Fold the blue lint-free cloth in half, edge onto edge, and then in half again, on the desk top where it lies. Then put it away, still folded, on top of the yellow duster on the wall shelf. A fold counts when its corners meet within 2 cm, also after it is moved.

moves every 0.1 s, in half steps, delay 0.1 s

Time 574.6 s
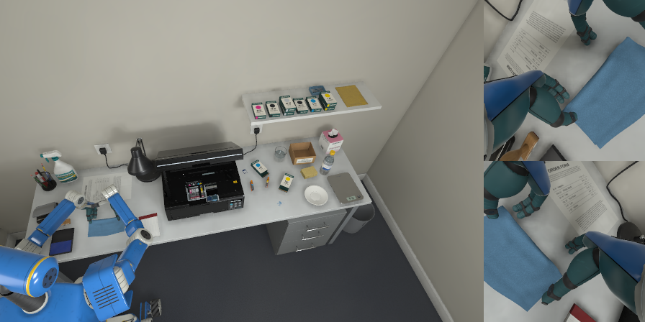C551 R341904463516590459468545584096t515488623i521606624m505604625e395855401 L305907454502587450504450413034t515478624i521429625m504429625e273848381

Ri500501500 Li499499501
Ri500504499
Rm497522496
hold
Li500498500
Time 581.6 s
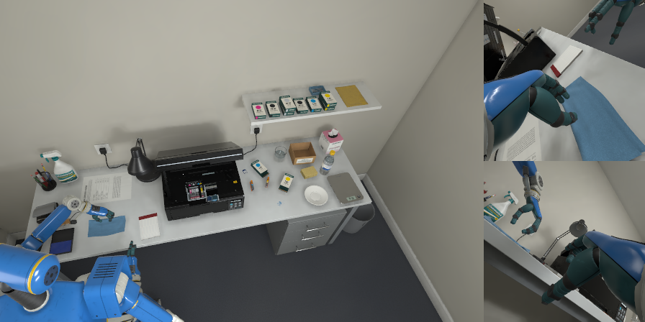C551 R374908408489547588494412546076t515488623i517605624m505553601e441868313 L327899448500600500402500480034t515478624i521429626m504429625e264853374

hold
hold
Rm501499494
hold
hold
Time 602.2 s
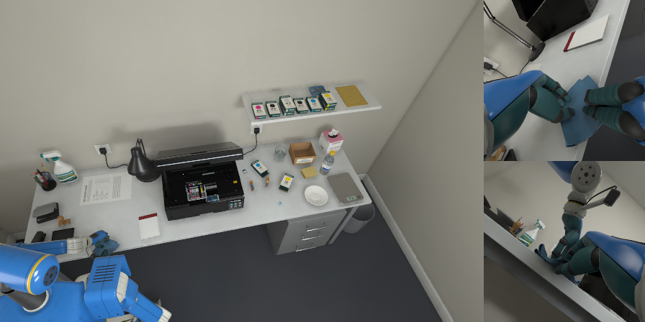C551 R336910406468547582483412544000t515539626i516554626m506544569e425879321 L331909418500600500463501407014t515468624i521439625m504439625e243844371

R502500500m500500497
Rm500500497
R502500498m500501498 Li500499500
R500500498 Li499499500
hold
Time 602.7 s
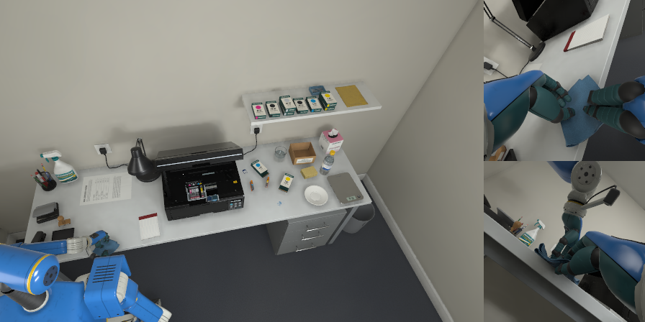C551 R336911405468547582483412544000t515539626i516554626m506544565e425879321 L331909418500600500463500407014t515468624i522439625m504439625e243844371

R500500498 Lm499499500
R500500498 Lt501501500
hold
R500500498
hold
hold
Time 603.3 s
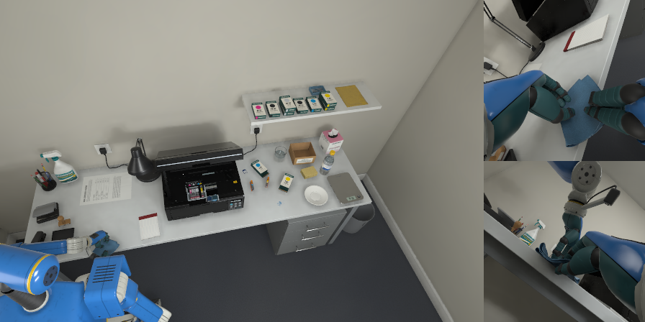C551 R336911405468547582483412544000t515539626i516554626m506545565e425879322 L331909418500600500463500407014t515468624i521439625m504439625e243844371

hold
Lm501500501
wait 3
R500500500
Lt500501500
R500500500
Lm500499500
Li501500500
Lm499499500
hold
L500500498t500501501
L500494498t500498500i499501500m500501500
L498484500t500494498i499504499m500502499
L498472502t501493498i499505499m501503499e496480511
R500498500 L492460501500498500500t500502500i500499500m500499500
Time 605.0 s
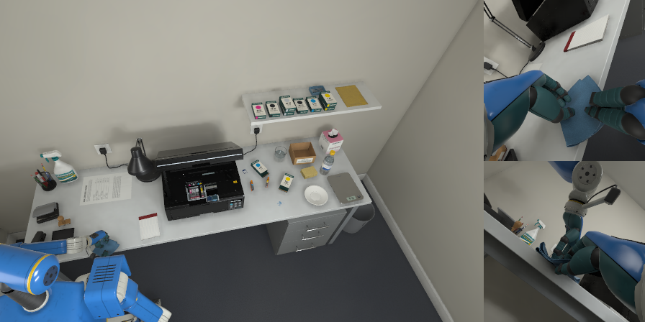C551 R336912405468547582483412544000t515539626i516554626m506545565e425879322 L331908418500600500463500407009t515465623i521441625m504440625e242842371

R500492500 L486452499500496500500
R500486500 L471448497500490500500m500498501
R500476498 L456446494500486500500t500502501
R500472498 L445446490500482500500
R500468498 L443448488500482500500
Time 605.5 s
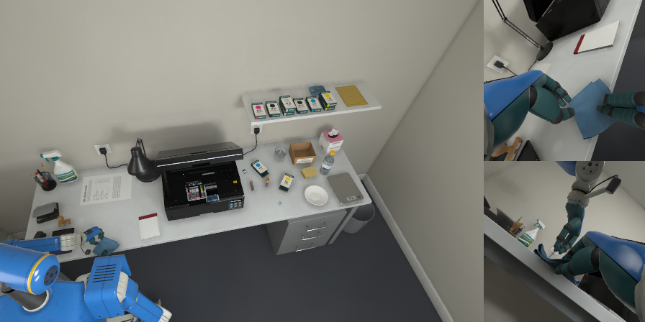C551 R336909405468547582483412544000t515539626i516554626m506545565e426879320 L324897418500600500470500405014t515468624i521439625m504438625e235836370

R500474500 L452458490500484500500
R500480500 L464472494500488502500e476478490
L481482495
R502494498
L500496498
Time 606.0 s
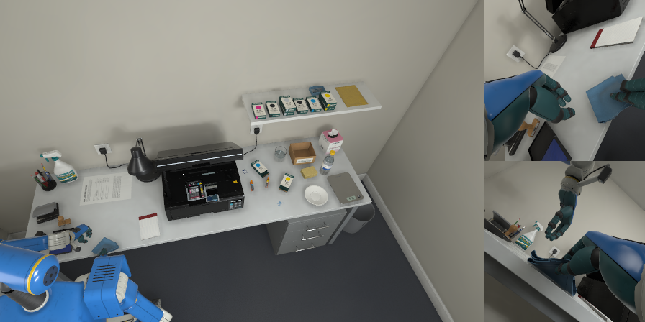C551 R336904406468547582483412544000t515539626i516554626m506545565e426878319 L315889417500600500480500402014t515468624i521439625m504438625e230831367

hold
hold
hold
R498490502498500498500 L493494497
R499478506493500495500 L483490495
R498458511485500495500e484496456 L468482490
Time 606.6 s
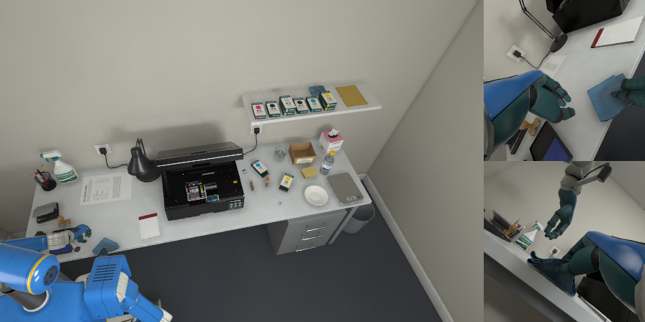C551 R336903406469549581482413546000t515539626i516554626m506545565e426878318 L314888416500600500480500402014t515468624i521439625m504438625e229831366

R496442513478500492500e468496435 L457478485
R494434513476500490500e448498424 L450476485
R495430515478500492500e453502452 L450476485
R497430517480500491500e481508506 L451476487
R495432519478500492500e511514559 L451474489
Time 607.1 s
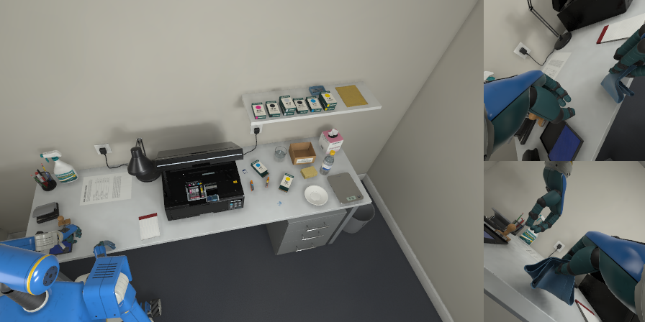C551 R335888410473565571477424561000t515539626i516554626m506545565e418878307 L302883413500600500480500402014t515468624i521439625m504438625e220824358

R497446515480498491500e517516574 L460478491
R497462509484498493500 L470484493
R498478502491498496500 L484490493
hold
hold
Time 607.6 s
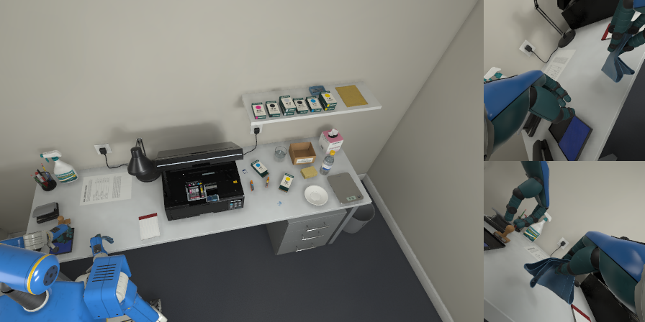C551 R334880412475574563473433569000t515539626i516554626m506545565e421881319 L295880412500600500480500402014t515468624i521439625m504438625e215819353

hold
hold
hold
hold
R504498497 L502498500
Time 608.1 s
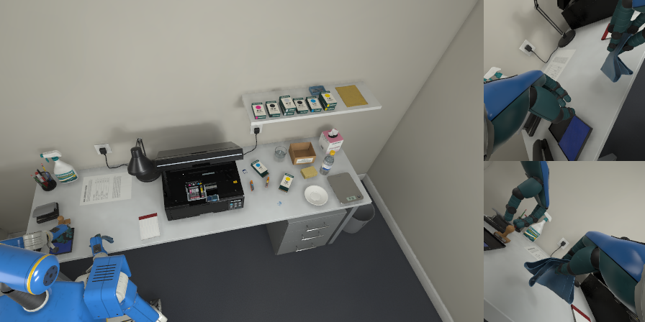C551 R334881412475574563473433569000t515539626i516554626m506545565e421881319 L295880412500600500480500402014t515468624i521439625m504438625e215819353

hold
hold
hold
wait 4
R500492498 L502492498
R500484498e498488502 L502484498e500486500
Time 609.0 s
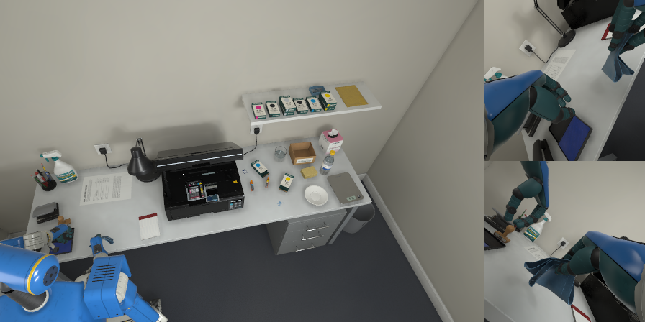C551 R335881412475574563473433569000t515539626i516554626m506545565e421880319 L295880412500600500480500402014t515468624i521439625m504438625e215819353

R502474498e498476502 L502474500e500474500
R502464500e500462500 L500464500e500464500
R502458498e498458502 L502456498e500458500
R502446498e497456505 L502446498e500452500
R502444498e499458504 L502444498e500450500
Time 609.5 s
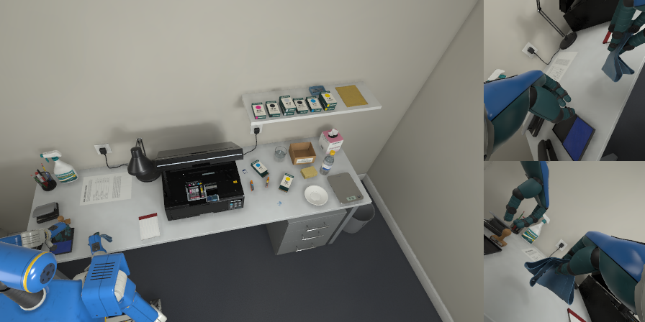C551 R334873412475574563473433569000t515539626i516554626m506545565e421872319 L296873412500600500480500402014t515468624i521439625m504438625e215810353

R502446500e497458505 L502446500e500452500
R502450500e499456504 L502450498e500454500
R502452498e498456502 L502452498e500456500
R502454498500500500500e498456502 L502456498e500458500
R502456498e498456500 L502458498e500458500
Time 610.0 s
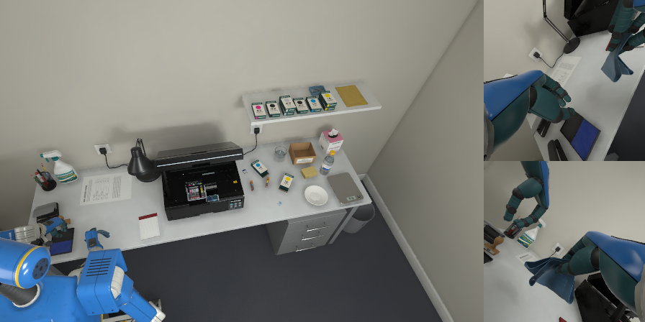C551 R334861412475574563473433569000t515539626i516554626m506545565e421862319 L296860412500600500480500402014t515468624i521439625m504438625e215799353

R502454498e498456502 L502454498e500456500
R502456498e498456502 L500454498e500458500
R502456498e498456502 L500454500e500458500
R502456498e498456500 L502458498e500458500
R502452498e498456502 L502452498e500456500
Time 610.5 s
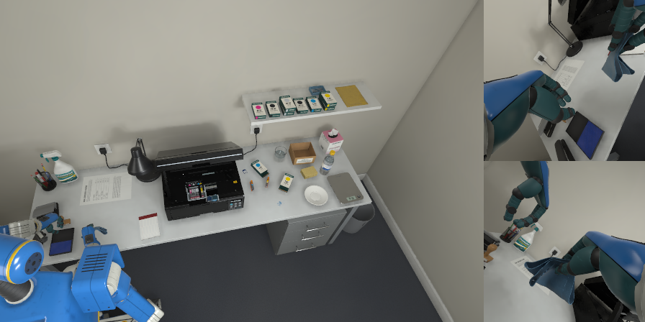C551 R334850412475574562473433569000t515539626i516554626m506545565e421851319 L295850412500600500480500402014t515468624i521439625m504438625e215789353

R502452500e498456502 L502452498e500456500
R502456500e498456502 L502454498e500458500
R502454498e498456502 L502454498e500456502
R502454498e498456500 L502454500e500456500
R502454498e498456502 L502454500e500456500
